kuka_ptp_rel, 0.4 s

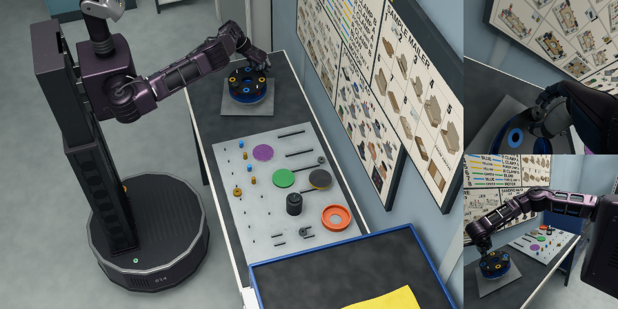R joints 98 -11 -121 66 -106 75 -69, 567 103 120, 0 0 -100, 88 -47 0, 34, tips 13 16 104, 20 62 105, 5 63 105, -8 35 54, -18 33 48. Torso joints 597. Base. Camera 129 -1400 1577, 12 61 -78, 96 -28 -7

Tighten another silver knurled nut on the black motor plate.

PTP_REL {A1 -2.76, A2 12.58, A3 6.53, A4 11.27, A5 -11.33, A6 -16.71, A7 -29.09}
SET_ring({ring_x 0.0, ring_y -1.0, ring_z 0.5})
SET_little({little_x -0.1, little_y 0.0, little_z 1.7})
